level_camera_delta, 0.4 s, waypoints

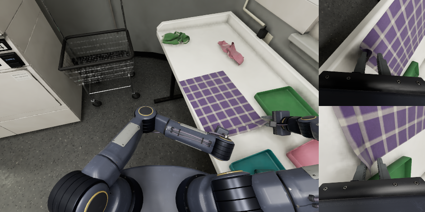R 555 703 377, -9 82 56, -7 -57 82, 25. L 278 705 299, 25 79 56, 41 -61 67, 24. Base. Head 0 56. Camera 742, 0 83 56, 100 0 0

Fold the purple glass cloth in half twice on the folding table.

R501476481499501500503 L492476483500500500504 B500500500 E500500
